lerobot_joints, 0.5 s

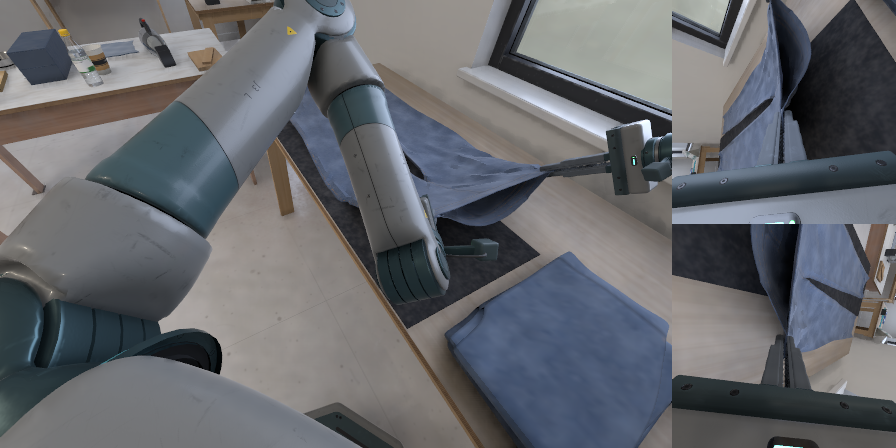R joints 84 36 -84 66 -63 53 -129, 828 -149 136, 31 68 -67, 39 55 74, 4. L joints 106 9 -122 141 36 -106 -98, 550 55 135, 87 5 -49, -39 -55 -74, 4. Torso joints 629. Base. Head 29 49. Camera 125 37 551, 58 32 -75, 48 -88 0
{"right_j1.pos": 84.3, "right_j2.pos": 35.8, "right_j3.pos": -83.7, "right_j4.pos": 66.3, "right_j5.pos": -63.1, "right_j6.pos": 53.0, "right_j7.pos": -129.2, "right_grip.pos": 3, "left_j1.pos": 105.5, "left_j2.pos": 8.9, "left_j3.pos": -122.5, "left_j4.pos": 141.2, "left_j5.pos": 35.6, "left_j6.pos": -106.4, "left_j7.pos": -97.8, "left_grip.pos": 3, "t1.pos": 629.2, "forward.pos": 0.0, "left.pos": 0.0, "turn_left.pos": 0.0, "pan.pos": 28.7, "tilt.pos": 48.7}

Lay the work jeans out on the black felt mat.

{"right_j1.pos": 83.4, "right_j2.pos": 34.8, "right_j3.pos": -86.2, "right_j4.pos": 63.8, "right_j5.pos": -65.1, "right_j6.pos": 56.5, "right_j7.pos": -129.9, "right_grip.pos": 0, "left_j1.pos": 99.7, "left_j2.pos": 6.4, "left_j3.pos": -121.9, "left_j4.pos": 138.9, "left_j5.pos": 34.1, "left_j6.pos": -106.3, "left_j7.pos": -93.1, "left_grip.pos": 0, "t1.pos": 629.3, "forward.pos": 0.0, "left.pos": 0.1, "turn_left.pos": 0.0, "pan.pos": 28.6, "tilt.pos": 48.7}
